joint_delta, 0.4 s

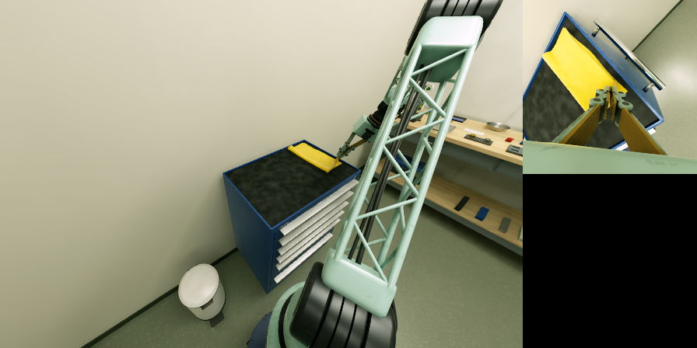R joints 68 46 86 31 54 -35, 485 -747 289, 37 19 -91, -72 -56 -41, 2. Torso joints 178. Base. Camera 49 160 877, 62 -45 -64, -58 -81 0

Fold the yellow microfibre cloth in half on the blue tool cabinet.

R521568414511623430498
